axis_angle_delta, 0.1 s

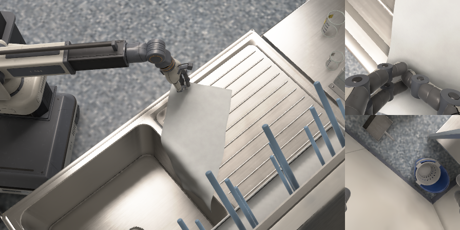R 629 23 1023, 0 0 -100, 0 100 0, 126, tips 0 -75 146, 12 74 147, -12 74 147. L 1 859 919, 0 42 -91, 100 0 0, 0, tips 0 7 145, 12 -2 145, -12 1 144. Camera 808 888 2418, -41 -4 -91, -9 100 0

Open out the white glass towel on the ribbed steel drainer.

right position: 0.0 0.0 0.0
left position: -1.6 1.5 -0.2; rotation: 0.59 0.79 0.16 0.1; thumb: 0.0 -0.5 -0.2; index: 0.0 0.3 -0.1; middle: 0.0 0.2 0.0
